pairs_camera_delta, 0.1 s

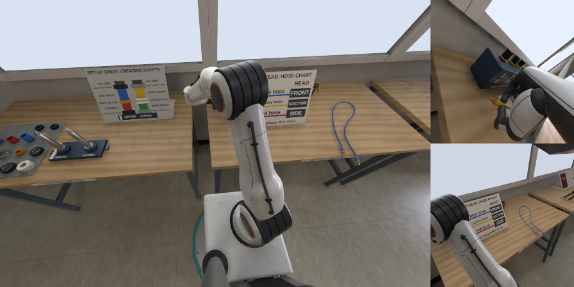R 54 -229 916, 31 42 85, 66 -74 12, 0, tips 24 52 154, 26 80 155, 9 64 89, -14 61 79, -31 59 72. Base. Camera 1518, 0 -56 -83

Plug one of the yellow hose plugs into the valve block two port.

position x=+14 y=-4 z=+3 rotation rx=+3.0 ry=+9.1 rz=+1.5 thumb thumb_x=+3 thumb_y=+15 thumb_z=-7 index index_x=+3 index_y=-14 index_z=-7 middle middle_x=+0 middle_y=+0 middle_z=+0 ring ring_x=+0 ring_y=+0 ring_z=+0 little little_x=+1 little_y=+0 little_z=+0 | base forward=+0 left=+0 turn_left=+0.0
